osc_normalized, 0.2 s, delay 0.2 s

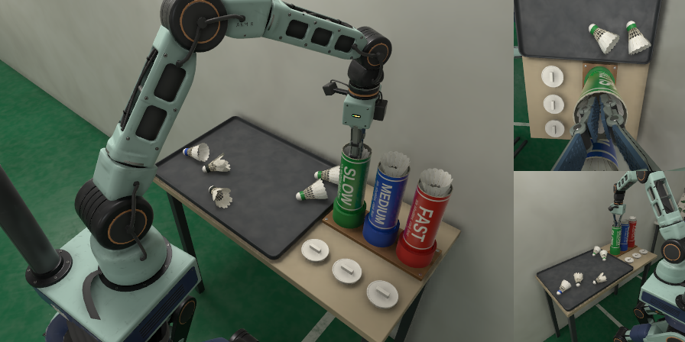R 512 -263 221, 0 -1 -100, 99 17 0, 6. Camera -214 -517 845, 60 46 -66, 56 -82 -6

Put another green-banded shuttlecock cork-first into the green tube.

[0.001, -0.001, -0.017, 0.000, 0.000, 0.000, 0.88]
